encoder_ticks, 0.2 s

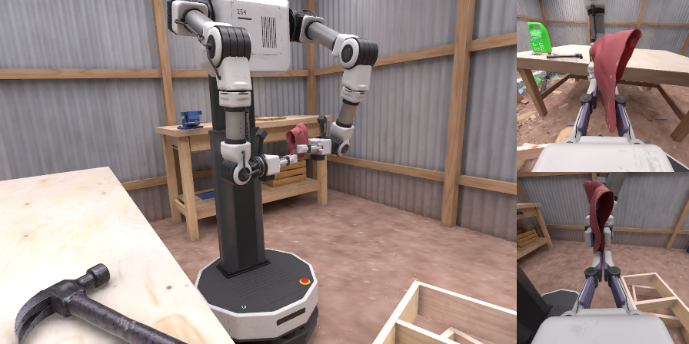R joints 70 1 77 -101 89 171, 372 -44 858, -17 98 -1, 98 17 4, 2. L joints 70 -7 93 105 -98 -23, 358 -10 885, 18 -98 7, -98 -18 0, 15. Torso joints 817. Camera 1146 -615 1035, -84 49 -22, 51 86 -6
2849,2065,2924,896,3060,3996,2,2844,1969,3102,3241,936,1791,15,817

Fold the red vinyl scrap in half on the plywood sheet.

2849,2065,2924,895,3061,3995,0,2845,1971,3097,3241,937,1798,7,817
